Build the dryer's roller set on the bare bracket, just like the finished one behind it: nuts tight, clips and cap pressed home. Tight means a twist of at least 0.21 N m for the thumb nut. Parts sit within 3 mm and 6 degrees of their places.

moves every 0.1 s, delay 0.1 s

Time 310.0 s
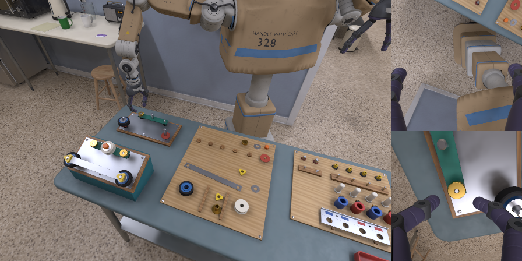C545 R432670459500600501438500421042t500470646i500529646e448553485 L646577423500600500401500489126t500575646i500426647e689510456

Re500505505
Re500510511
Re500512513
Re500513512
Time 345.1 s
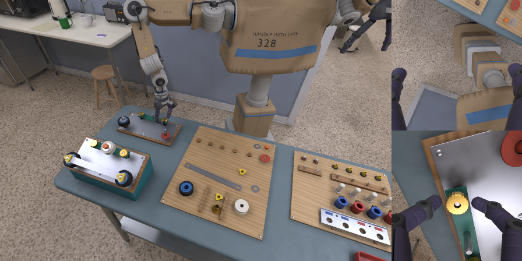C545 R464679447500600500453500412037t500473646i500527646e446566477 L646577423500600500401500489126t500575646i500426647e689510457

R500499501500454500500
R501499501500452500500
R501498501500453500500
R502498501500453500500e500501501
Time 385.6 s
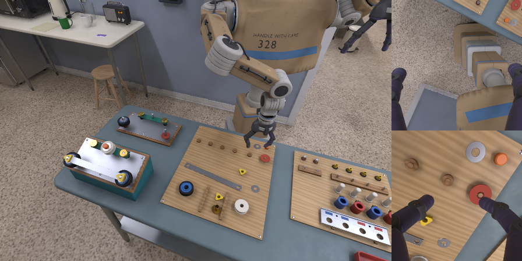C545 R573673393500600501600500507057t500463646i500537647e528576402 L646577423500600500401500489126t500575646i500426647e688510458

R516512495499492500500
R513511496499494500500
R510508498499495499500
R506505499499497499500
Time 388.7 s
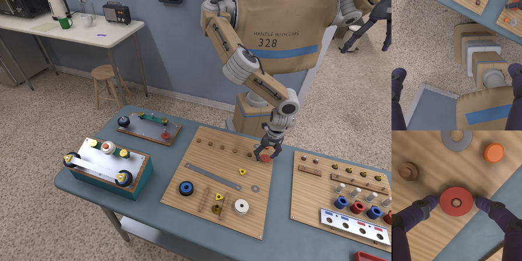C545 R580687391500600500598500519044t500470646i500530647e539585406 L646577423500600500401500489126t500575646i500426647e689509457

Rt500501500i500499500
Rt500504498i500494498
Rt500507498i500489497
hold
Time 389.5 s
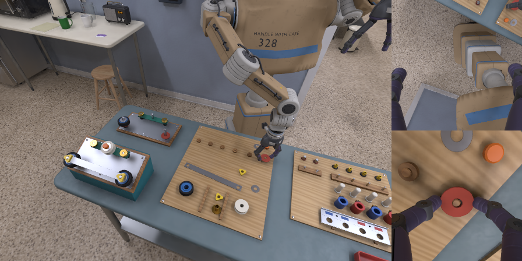C545 R580687391500600500598500519038t500473646i500528647e539585406 L646577423500600500401500489126t500575646i500426647e689509457

R499494501
R498491501
R498489501
R499486502
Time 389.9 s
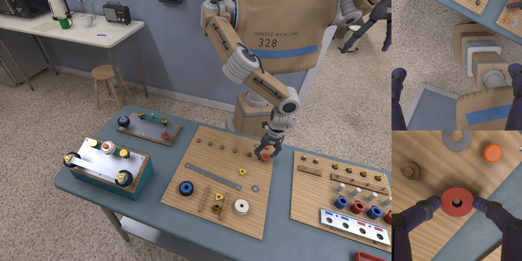C545 R579684391500600500598500519038t500473646i500528647e537583406 L646577423500600500401500489126t500575646i500426647e689509457

R498483503
R494481506
R491481508500501500500
R486481510500502500500
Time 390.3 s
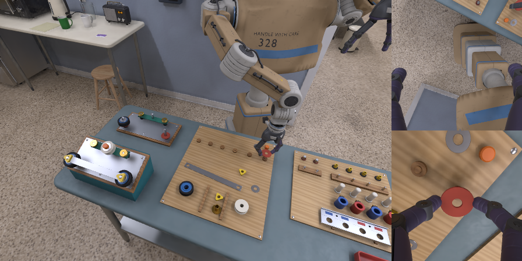C545 R578677393500600500598500519038t500473646i500528647e533578404 L646577423500600500401500489126t500575646i500426647e689509457

R483482512500504500500
R478483514501508500500
R475485516501512500500e475491497
R473488516500515500500
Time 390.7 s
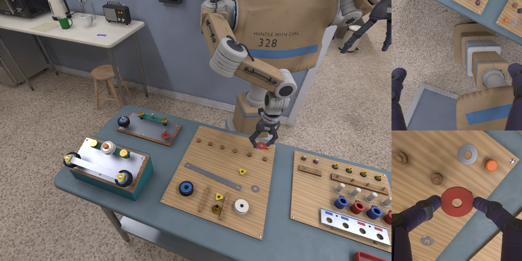C545 R570670398500600499600500510038t500473646i500528647e522574402 L646577423500600500401500489126t500575646i500426647e689509457

R470491516501515500500
R467492516501515500500
R467492515501515501500
R467493515501515501500e473489503
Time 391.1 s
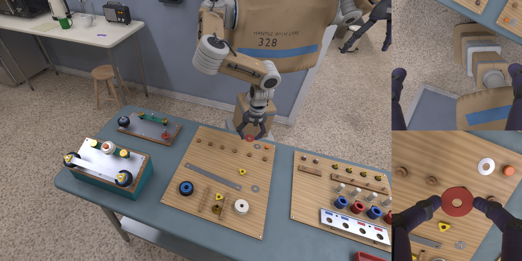C545 R555665406500600500599500483038t500473646i500528647e508572403 L646577423500600500401500489126t500575646i500426647e689509457

R467495514500515500500
R466495514500515500500e469492507
R467495513501515501500 Le500499497
R467496513501515501500
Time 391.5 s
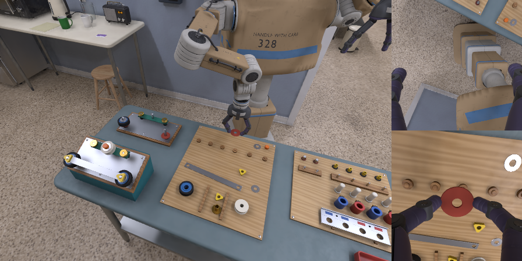C545 R542664411500600499593499464038t500473646i500528647e495568406 L646577423500600500401500489126t500575646i500426647e689510458

R467497514500515500500
R467499515500515500500
R467498514501515501500
R468498514501515501500
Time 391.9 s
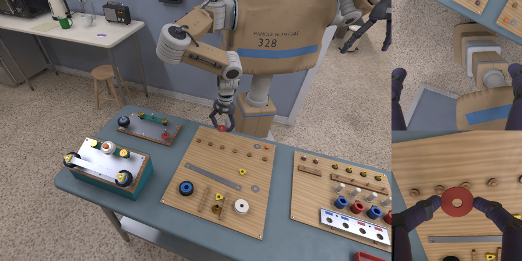C545 R528663417500600500582500443038t500473646i500528647e480568413 L646577423500600500401500489126t500575646i500426647e689510457

R467498515500515500500
R468498515500515500500
R468498514500515500500
R467498514500515501500
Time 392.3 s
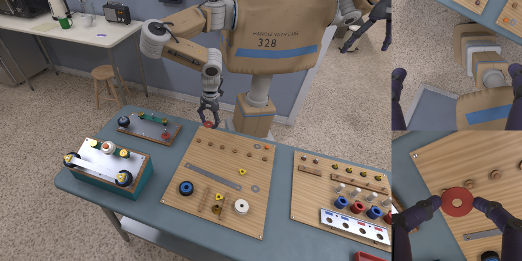C545 R513663423500600500567500426038t500473646i500528647e464569427 L646577423500600500401500489126t500575646i500426647e689510457

R467497515500515501500
R469498516500515500500
R469499518500515500500
R469499518500515501500
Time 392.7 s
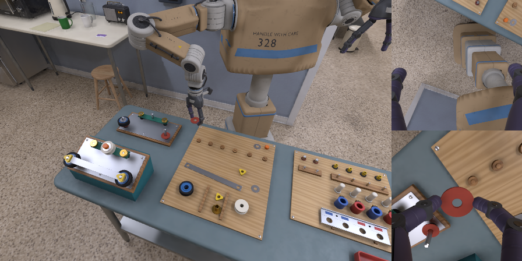C545 R499662429501600500548500412038t500473646i500528647e452570446 L646577423500600500401500489126t500575646i500426647e689510457

R469499517500515501500
R469499516500516501500
R470500516500515501500
R470501516500515500500
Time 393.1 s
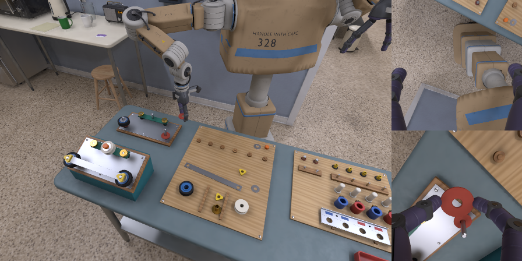C545 R483663437500600500523500403038t500473646i500528647e447571468 L646577423500600500401500489126t500575646i500426647e689510457

R469500515500515500500e499497540
R468500515500515501500
R468501515500515501500
R470501515500515501500
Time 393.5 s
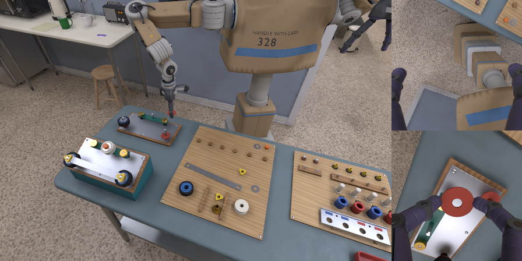C545 R469664444500600500500500400038t500473646i500528647e447570485 L646577423500600500401500489126t500575646i500426647e689509457

R472500513500514501500
R473501512500510501500
R475501511500506501500
R478502510
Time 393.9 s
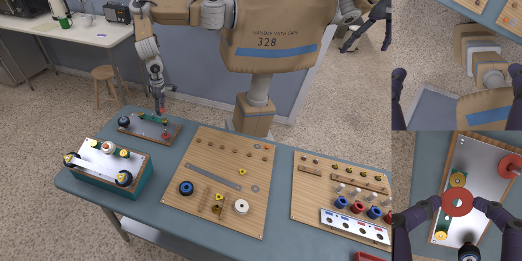C545 R457665449500600501484501401038t500473646i500528647e449569494 L646577423500600500401500489126t500575646i500426647e689509457

R481504509
R484505508
R487506507t500506499i500489497
R492507505
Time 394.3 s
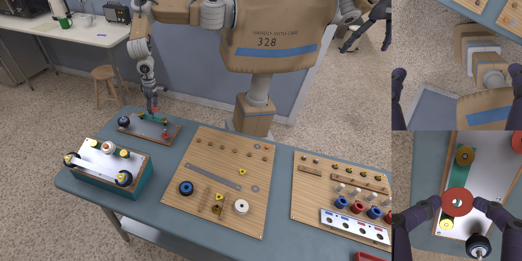C545 R450667452500600501484501401038t500473646i500528647e449569496 L646577423500600500401500489126t500575646i500426647e689509457

R496508503
R498507502
R498504502
hold
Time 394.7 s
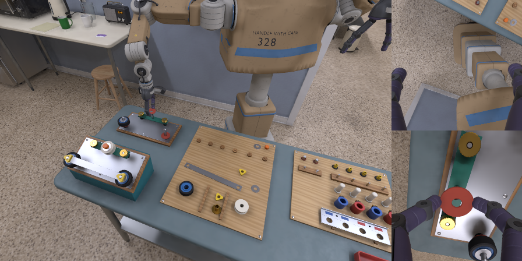C545 R447671453500600501484501401038t500473646i500527646e449569496 L646577423500600500401500489126t500575646i500426647e689509457

R501499501
R501499501
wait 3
R502498501
R503498501
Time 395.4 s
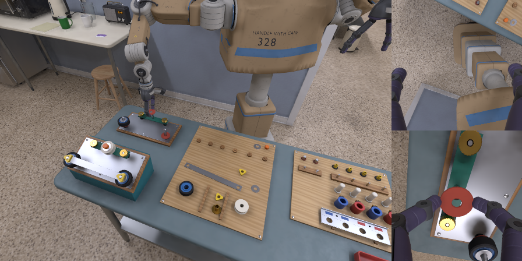C545 R447671452499600501484500401038t500473646i500527646e449569496 L646577423500600500401500489126t500575646i500426647e689509457

hold
hold
hold
R502500502e501504502
R503501502 Le498501501
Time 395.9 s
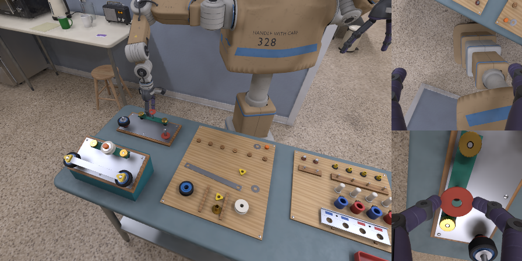C545 R448672453499600501484501401038t500473646i500527646e449570496 L646577423500600500401500489126t500575646i500426647e690509457

R502502501e500502500
R501502501
R501502500
R501503501
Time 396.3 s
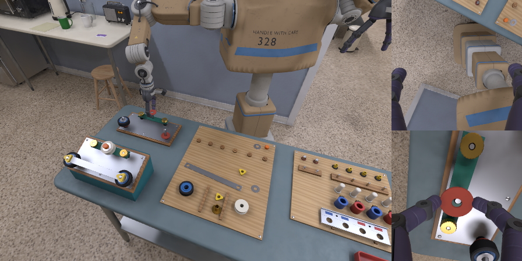C545 R448673453499600501484501401038t500473646i500527646e449571495 L646577423500600500401500489126t500575646i500426647e690509457

R501503501
R501503501499500500500
R501502502
R501502502
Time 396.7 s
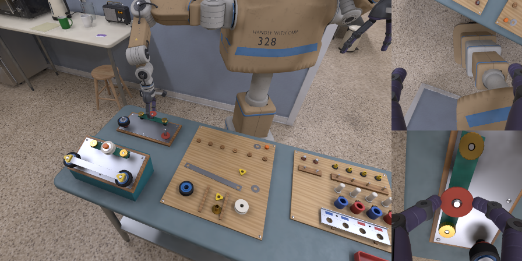C545 R448675453500600500484500401038t500473646i500527646e449571495 L646577423500600500401500489126t500575646i500426647e690509457

R501503501
R501503501
R501502501
R501502501
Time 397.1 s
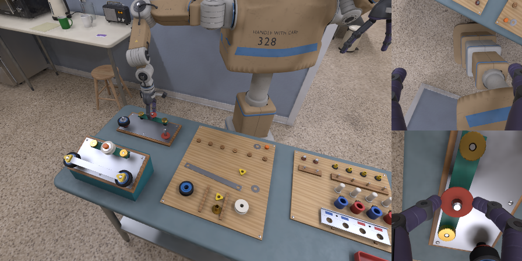C545 R448677453500600500484500401038t500473646i500527646e449572494 L646577423500600500401500489126t500575646i500426647e690509457

R501503501
R501503501
R501502501
R501502501
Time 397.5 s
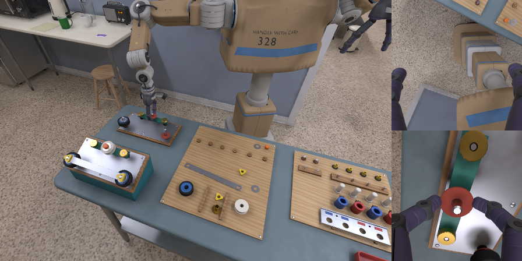C545 R448679453500600500484500401038t500473646i500527646e449572493 L646577423500600500401500489126t500575646i500426647e690509457

R501502501
R501502501
R501503501
R501503501
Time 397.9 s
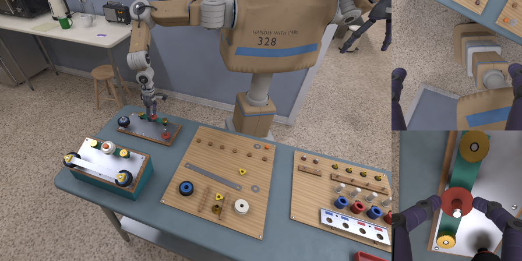C545 R448680453500600500484500401038t500473646i500527646e448573492 L646577423500600500401500489126t500575646i500426647e690509457

hold
R501499502
hold
hold
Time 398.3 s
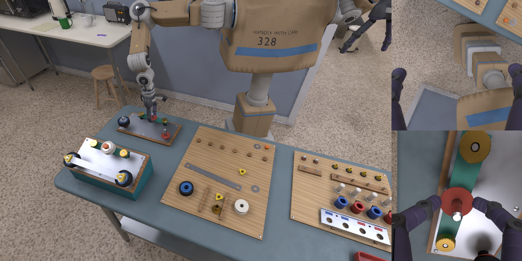C545 R448681453500600500484500401038t500473646i500527646e448573492 L646577423500600500401500489126t500575646i500426647e690509457

Ri500492498
Rt500502499i500497499
Rt500499500i500501500
Rt500497500i500503500
Rt500495500i500504500
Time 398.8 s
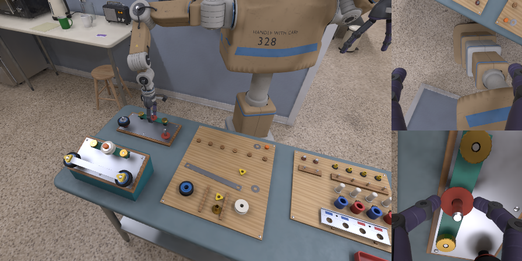C545 R448681453500600500484500401041t500471646i500529646e448573492 L646577423500600500401500489126t500575646i500426647e690509457

Rt500491500i500509500
Ri500507500
hold
hold
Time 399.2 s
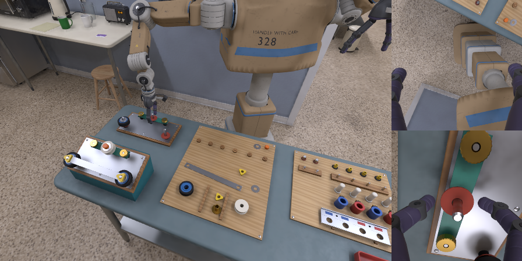C545 R448681453500600500484500401057t500463646i500536646e448573492 L646577423500600500401500489126t500575646i500426647e690509457

R501493501
R501486501
R501482502
R502479501
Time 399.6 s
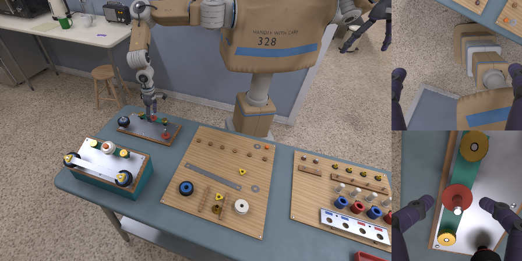C545 R448676453499600500484500401058t500462646i500537646e449571494 L646577423500600500401500489126t500575646i500426647e690509457

R501480501
R501482501
R501489501
hold
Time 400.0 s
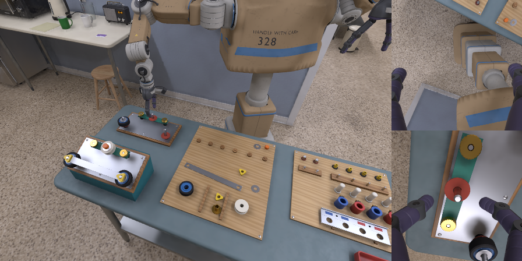C545 R448670453499600500484500401058t500462646i500537646e450569497 L646577423500600500401500489126t500575646i500426647e690509457

hold
hold
R503496500500498500500t500504500i500497500
R505493498500497500500t500505500i500496500
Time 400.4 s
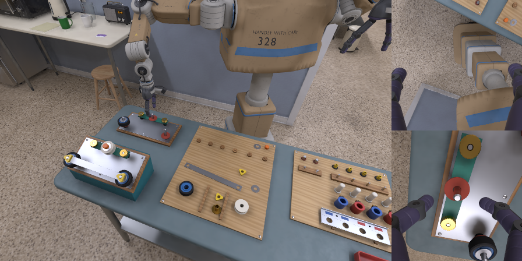C545 R449669452500600500486500401055t500464646i500536646e450569497 L646577423500600500401500489126t500575646i500426647e690509457

R509489496500495500500i500494500
R512486494500492500500t500504500i500496500
R517486491500489500500t500505500i500496500
R522489487500487500500t500505500i500495500e497502487
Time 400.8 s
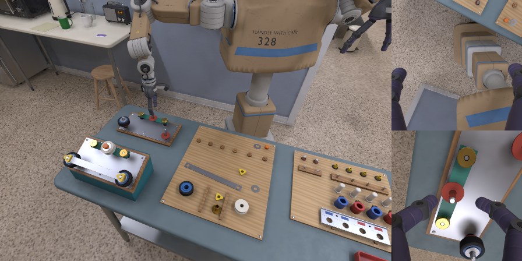C545 R455664449499600500499500400044t500470646i500531646e449567495 L646577423500600500401500489126t500575646i500426647e690509457

R525492483500486500500t500504500
R528493479500485500500t500501500i500499500
R528494479501485499500t500505499i500494499
R526495478500485499500t500501500i500500501
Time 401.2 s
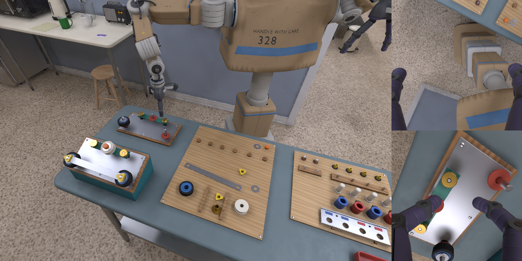C545 R465662440500600500520500402038t500473646i500527646e447568483 L646577423500600500401500489126t500575646i500426647e690508456

R525496477500485500500t500503499i500495499
R525497476500485500500t500499501i500500501
R526497475500484500500
R525497476499485500500
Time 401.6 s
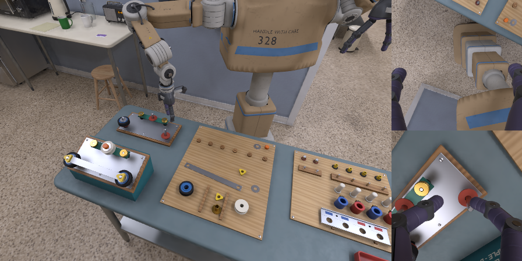C545 R477661428499600500545501411035t500474646i500526647e447568466 L646577423500600500401500489126t500575646i500426647e690508456

R525498474499485499500t500499500
R525498473500485499500
R524498473500485500500
R524498473500484500500
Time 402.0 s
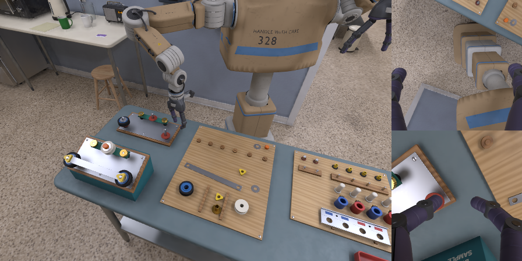C545 R486661417500600500562500422036t500473646i500526647e451568448 L646577423500600500401500489126t500575646i500426647e690508456

R523499475500485500500
R523500475499485500500
R522500477499485500500
R519500479500487500500
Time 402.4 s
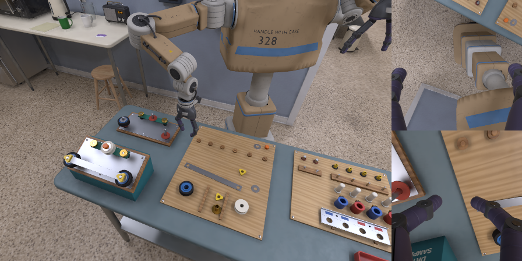C545 R496662405500600500579500438036t500473646i500526647e459569434 L646577423500600500401500489126t500575646i500426647e690508456

R516499481500489500500
R513499484499491500500
R509499489499493500500
R506499493499496500500
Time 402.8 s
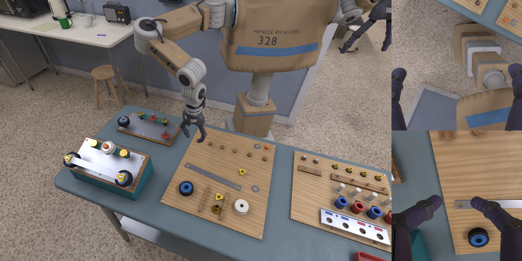C545 R501662397500600500587501451036t500473646i500526647e464569427 L646577423500600500401500489126t500575646i500426647e690508456

R503499497499498500500
hold
hold
B500500501
B501501510
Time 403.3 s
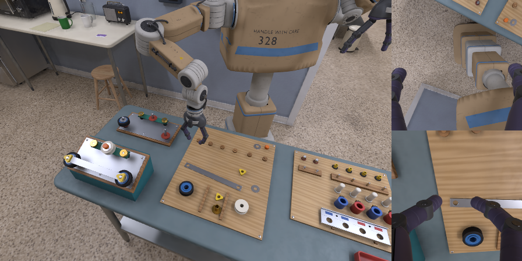C545 R502662396500600500588500452036t500473646i500526647e465569426 L646577423500600500401500489126t500575646i500426647e690508457

B502502527
B502503543
B503504553
B504505558
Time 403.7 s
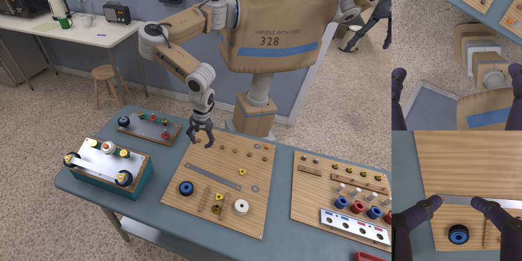C545 R515662386500600500593500462036t500473646i500526647e475569411 L655577429500600500403500477126t500575646i500426647e695508468

B503505556
B503504548
B502502532
B501501514
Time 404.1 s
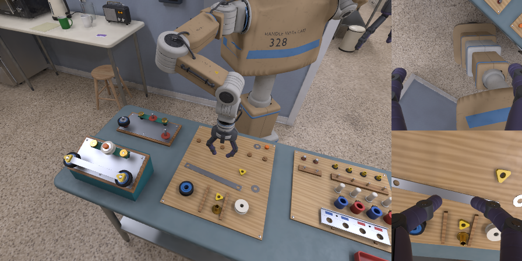C545 R531662376500600500597500475036t500473646i500526647e488569395 L664577438500600500407500464126t500575646i500426647e698508482

hold
hold
hold
hold
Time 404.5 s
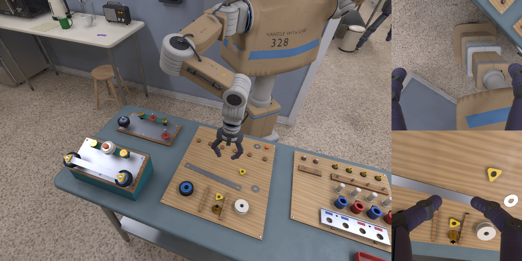C545 R532662375500600500597500476036t500473646i500526647e489569394 L664577438500600500407500463126t500575646i500426647e698508483

hold
R499498496t500501500i500499500
R496499489
R494501479
